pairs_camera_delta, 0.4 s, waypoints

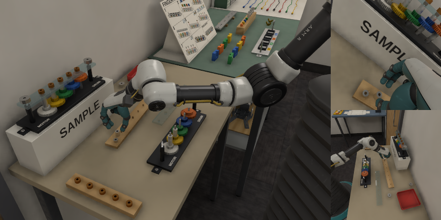R -153 49 872, -7 82 57, -93 -26 25, 29, tips 15 25 124, 23 68 125, 7 69 125, -10 40 66, -21 39 60. Base. Camera 608, 0 -81 -59

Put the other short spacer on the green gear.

position x=+2 y=+19 z=+15 rotation rx=+0.5 ry=+0.0 rz=+0.0 grip=-1 thumb thumb_x=-1 thumb_y=-1 thumb_z=+0 index index_x=+0 index_y=+0 index_z=+0 middle middle_x=+0 middle_y=+0 middle_z=+0 ring ring_x=+0 ring_y=+0 ring_z=+0 little little_x=+0 little_y=+0 little_z=+0 | base forward=+0 left=+0 turn_left=+0.0
